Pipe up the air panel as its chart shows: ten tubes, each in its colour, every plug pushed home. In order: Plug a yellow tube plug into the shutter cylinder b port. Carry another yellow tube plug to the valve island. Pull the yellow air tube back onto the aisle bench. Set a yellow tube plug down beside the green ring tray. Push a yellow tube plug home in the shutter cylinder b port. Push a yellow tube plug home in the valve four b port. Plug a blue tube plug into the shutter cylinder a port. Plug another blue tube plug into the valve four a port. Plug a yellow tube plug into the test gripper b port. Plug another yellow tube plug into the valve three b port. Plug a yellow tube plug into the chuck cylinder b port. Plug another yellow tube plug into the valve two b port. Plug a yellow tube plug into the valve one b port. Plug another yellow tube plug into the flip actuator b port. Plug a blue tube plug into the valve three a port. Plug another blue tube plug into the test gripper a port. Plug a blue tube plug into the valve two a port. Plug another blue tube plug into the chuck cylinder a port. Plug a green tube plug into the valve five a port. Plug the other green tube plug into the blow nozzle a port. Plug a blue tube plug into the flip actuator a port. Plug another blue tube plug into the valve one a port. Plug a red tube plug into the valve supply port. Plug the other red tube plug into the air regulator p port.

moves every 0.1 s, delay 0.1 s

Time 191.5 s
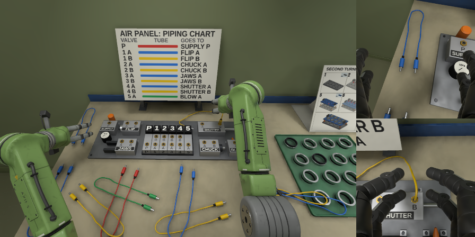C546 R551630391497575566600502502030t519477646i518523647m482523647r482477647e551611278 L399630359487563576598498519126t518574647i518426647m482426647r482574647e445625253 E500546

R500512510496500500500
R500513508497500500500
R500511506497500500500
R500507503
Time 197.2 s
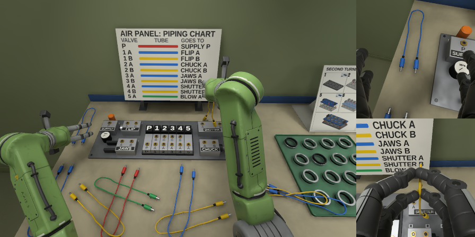C546 R532592374497550586600502502000t519494647i518507647m482512649r482498644e545613266 L399630360487563576598498519126t518574647i518426647m482426647r482574647e445625253 E500546

R495487481504500500500
R495488481503500500500
R496489483502500500500
R497492487502500500500
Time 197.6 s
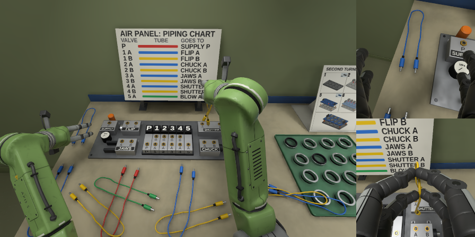C546 R531587368497546589600502502000t519494647i518507647m482511649r482498644e545614263 L399630360487563576598498519126t518574647i518426647m482426647r482574647e446625253 E500546

R499495491
R500497494
hold
hold
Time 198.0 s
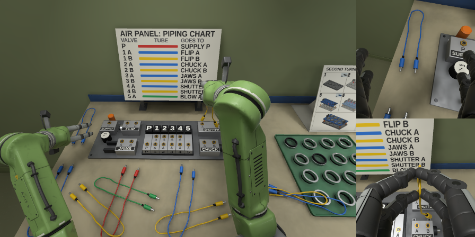C546 R530585365497545589600502502000t519494647i518507647m482511649r482498644e545615261 L399630360487563576598498519126t518574647i518426647m482426647r482574647e445625253 E500546

hold
hold
hold
hold
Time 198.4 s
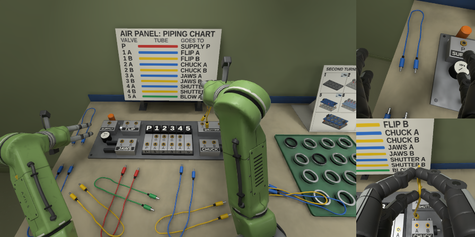C546 R530585365497545589600502502000t519494647i518507647m482511649r482498644e545615262 L399630360487563576598498519126t518574647i518426647m482426647r482574647e446625253 E500546

hold
hold
hold
hold
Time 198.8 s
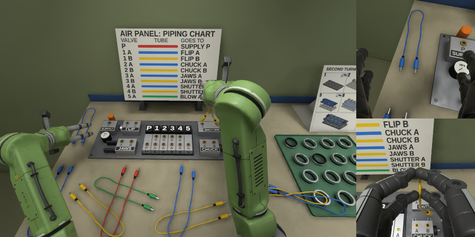C546 R530585365497545589600502502000t519494647i518507647m482511649r482498644e545615262 L399630360487563576598498519126t518574647i518426647m482426647r482574647e445625253 E500546

hold
hold
hold
hold
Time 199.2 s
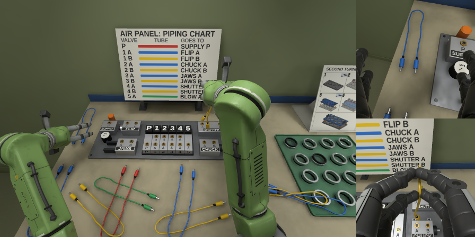C546 R530585365497545589600502502000t519494647i518507647m482511649r482498644e545615262 L399630360487563576598498519126t518574647i518426647m482426647r482574647e445625253 E500546

hold
hold
hold
hold
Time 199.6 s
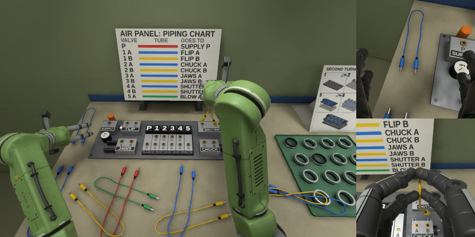C546 R530585365497545589600502502000t519494647i518507647m482511649r482498644e545615262 L399630360487563576598498519126t518574647i518426647m482426647r482574647e445625253 E500546

hold
hold
hold
hold
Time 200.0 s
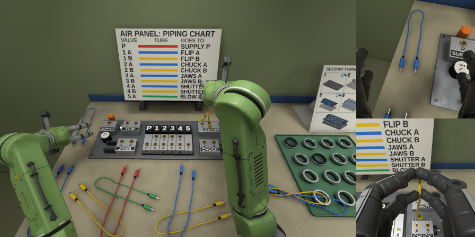C546 R530585365497545589600502502000t519494647i518507647m482511649r482498644e545615262 L399630360487563576598498519126t518574647i518426647m482426647r482574647e445625253 E500546

hold
hold
hold
hold
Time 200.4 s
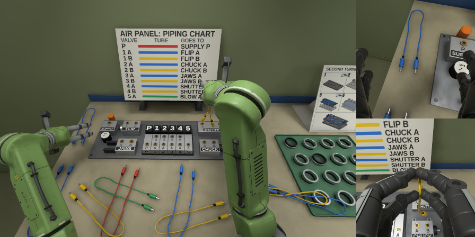C546 R530585365497545589600502502000t519494647i518507647m482511649r482498644e545615262 L399630360487563576598498519126t518574647i518426647m482426647r482574647e445625253 E500546

hold
hold
hold
hold
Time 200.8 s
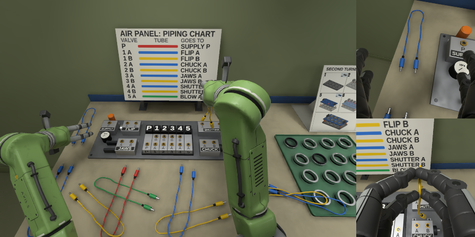C546 R530585365497545589600502502000t519494647i518507647m482511649r482498644e545615262 L399630360487563576598498519126t518574647i518426647m482426647r482574647e445625253 E500546

hold
hold
hold
hold
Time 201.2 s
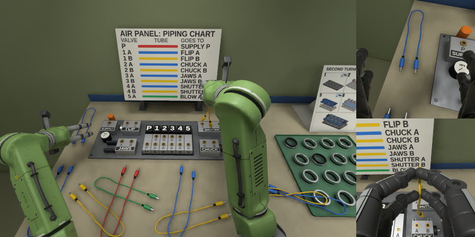C546 R530585365497545589600502502000t519494647i518507647m482511649r482498644e545615262 L399630360487563576598498519126t518574647i518426647m482426647r482574647e445625253 E500546

hold
hold
hold
hold
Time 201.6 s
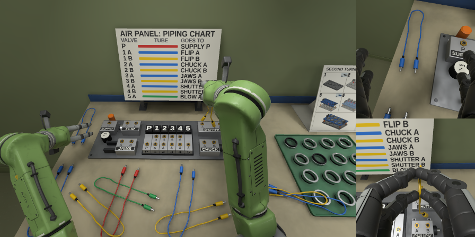C546 R530585365497545589600502502000t519494647i518507647m482511649r482498644e545615262 L399630360487563576598498519126t518574647i518426647m482426647r482574647e445625253 E500546

hold
hold
hold
hold
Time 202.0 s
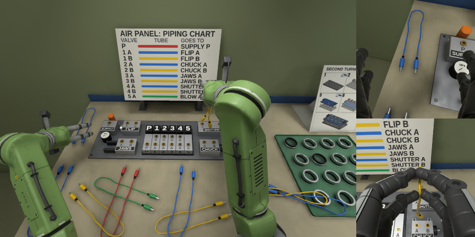C546 R530585365497545589600502502000t519494647i518507647m482511649r482498644e545615262 L399630360487563576598498519126t518574647i518426647m482426647r482574647e445625253 E500546

hold
hold
hold
hold
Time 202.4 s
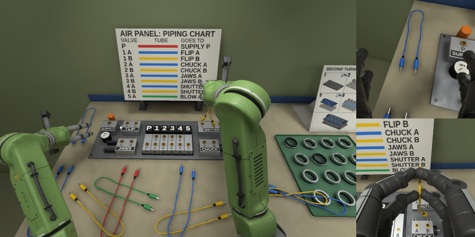C546 R530585365497545589600502502000t519494647i518507647m482511649r482498644e545615262 L399630360487563576598498519126t518574647i518426647m482426647r482574647e445625253 E500546

hold
hold
hold
hold
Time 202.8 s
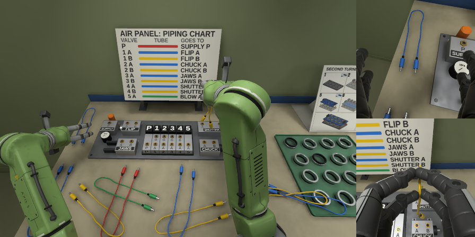C546 R530585365497545589600502502000t519494647i518507647m482511649r482498644e545615262 L399630360487563576598498519126t518574647i518426647m482426647r482574647e445625253 E500546

hold
hold
hold
hold
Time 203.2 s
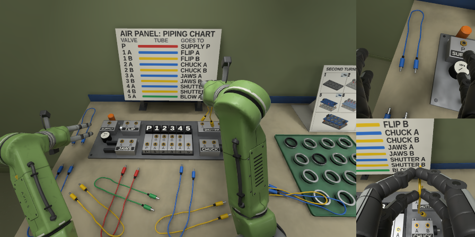C546 R530585365497545589600502502000t519494647i518507647m482511649r482498644e545615262 L399630360487563576598498519126t518574647i518426647m482426647r482574647e445625253 E500546

hold
hold
hold
hold
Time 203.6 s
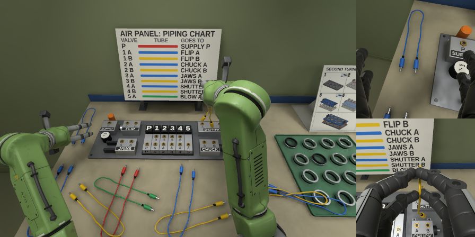C546 R530585365497545589600502502000t519494647i518507647m482511649r482498644e545615262 L399630360487563576598498519126t518574647i518426647m482426647r482574647e445625253 E500546

hold
hold
hold
hold
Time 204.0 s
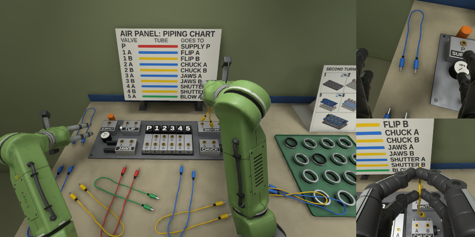C546 R530585365497545589600502502000t519494647i518507647m482511649r482498644e545615262 L399630360487563576598498519126t518574647i518426647m482426647r482574647e445625253 E500546

hold
hold
hold
R501498499 L501497499
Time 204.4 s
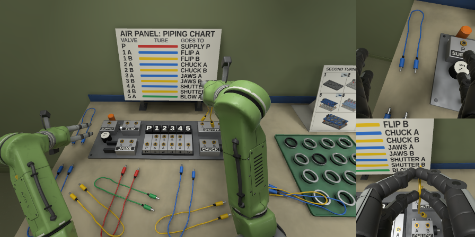C546 R530585365497545589600502502000t519494647i518507647m482511649r482498644e545615262 L399630360487563576598498519126t518574647i518426647m482426647r482574647e445625253 E500546

R501492499e499495502 L501492499e500493500
R500485499e499487502 L500485499e500485500
R500477498e499480501 L500477499e499480501
R500474498e499477502 L500473499e499478502
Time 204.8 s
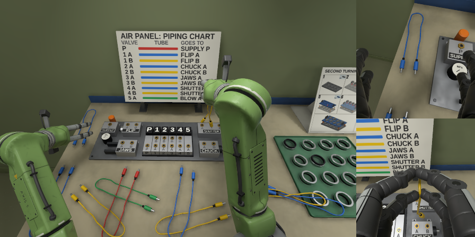C546 R530585365497545589600502502000t519494647i518507647m482511649r482498644e545616262 L399629360487563576598498519126t518574647i518426647m482426647r482574647e445626253 E500546

R501474499e500477502 L501474499e499477501
R501477499e500478500 L501478499e500478500
R501478499e500479499 L501478499e500478500
R501478499e500479500 L500477499e500478500
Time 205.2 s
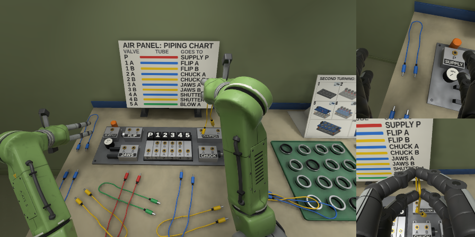C546 R530584365497545589600502502000t519494647i518507647m482511649r482498644e544614263 L399628360487563576598498519126t518574647i518426647m482426647r482574647e445624253 E500546

R500477499e500479500 L500477499e500478500
R500478498e500479499 L501479498e500479500
R501478498e500479499 L501478499e500479500
R501482499e501482498 L501482499e501480499
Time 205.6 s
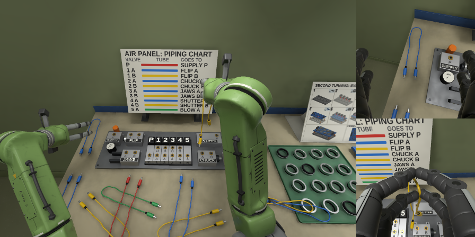C546 R530584365497545589600502502000t519494647i518507647m482511649r482498644e544615263 L399628360487563576598498519126t518574647i518426647m482426647r482574647e445625253 E500546

R501489499e501487497 L500488499e501485499
hold
hold
hold
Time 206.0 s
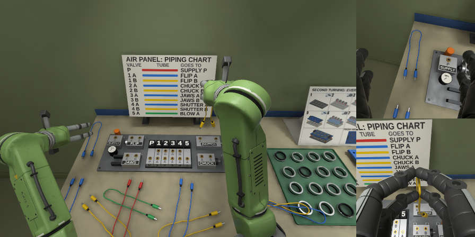C546 R530585365497545589600502502000t519494647i518507647m482511649r482498644e545615262 L399630360487563576598498519126t518574647i518426647m482426647r482574647e445624253 E500546

hold
hold
hold
hold
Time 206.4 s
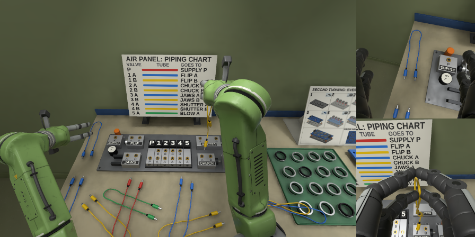C546 R530585365497545589600502502000t519494647i518507647m482511649r482498644e545615262 L399629360487563576598498519126t518574647i518426647m482426647r482574647e445624253 E500546

hold
L501499499
B497496500
B488487500
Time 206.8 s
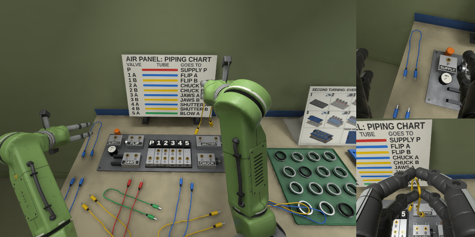C546 R530585365497545589600502502000t519494647i518507647m482511649r482498644e545615262 L399629360487563576598498519126t518574647i518426647m482426647r482574647e445624253 E500546

B477475500
B469464500
B465459500
B465460500
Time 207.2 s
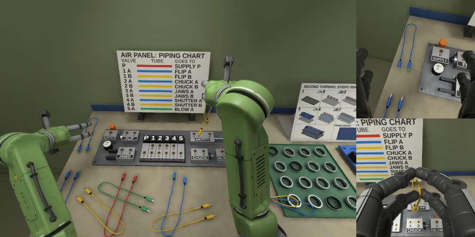C546 R531585364497545589600501502000t519494647i518507647m482511649r482498644e545615262 L400630358487563576598498519126t518574647i518426647m482426647r482574647e446624253 E500546

B470466500
B480477500
B491490500
hold
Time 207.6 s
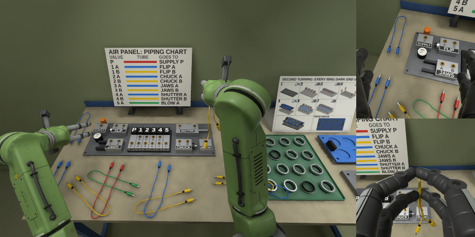C545 R529584366497545589600503503000t519494647i518507647m482511649r482498644e541615266 L398628361486563577598499519126t518574647i518426647m482426647r482574647e441625256 E500546

hold
hold
hold
hold
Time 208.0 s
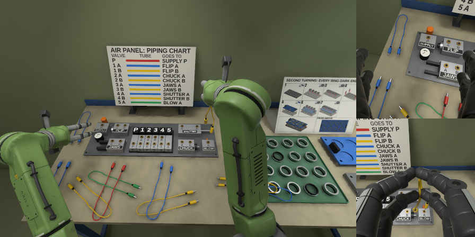C546 R530585365497546589600501502000t519494647i518507647m482511649r482498644e547615261 L400630359487564576598498519126t518574647i518426647m482426647r482574647e447624252 E500546

hold
hold
hold
hold
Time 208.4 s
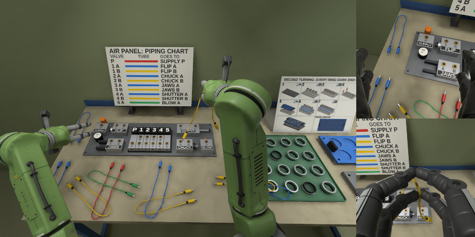C545 R530585365497545589600502502000t519494647i518507647m482511649r482498644e544615263 L399629360486563576598498519126t518574647i518426647m482426647r482574647e445625254 E500546

hold
hold
hold
hold
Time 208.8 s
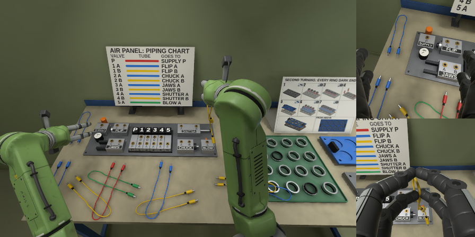C546 R530585365497545589600502502000t519494647i518507647m482511649r482498644e545615262 L399630360487563576598498519126t518574647i518426647m482426647r482574647e446624253 E500546

hold
hold
hold
hold
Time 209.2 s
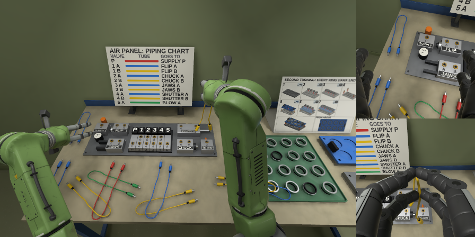C546 R530585365497545589600502502000t519494647i518507647m482511649r482498644e545615262 L399629360487563576598498519126t518574647i518426647m482426647r482574647e445624253 E500546

hold
hold
R499499498501498500500
R498499497501496500500e501505501
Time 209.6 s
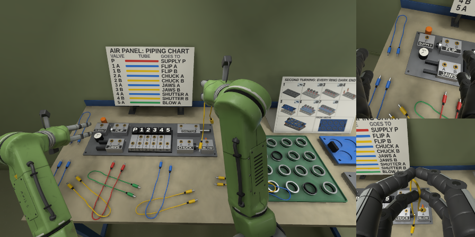C546 R530585365497545589600502503000t519494647i518507647m482511649r482498644e545615262 L399629360487563576598498519126t518574647i518426647m482426647r482574647e445624253 E500546

R496500497501493500500
R494500497501491500500
R493500496501490500500
R494500495501490500500
